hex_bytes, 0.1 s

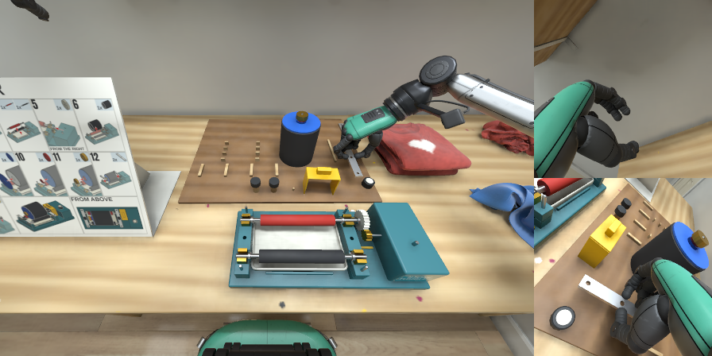R 220 328 348, 0 100 0, -100 0 0, 6, tips 18 32 106, 18 61 108, 7 44 63, -10 43 57, -22 41 52. L -335 22 374, -9 87 48, 15 49 -86, 38, tips 15 -20 125, 24 -73 125, 6 -73 125, -10 -40 66, -21 -39 59. Base. Head 0 34. Camera 375, 0 76 65, 100 0 0

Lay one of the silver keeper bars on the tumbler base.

88487777A800800800FFF8008008008008008008008008008008008008008008008008008008008008009B0800800800800800800800800800800800800800800800800800800800800
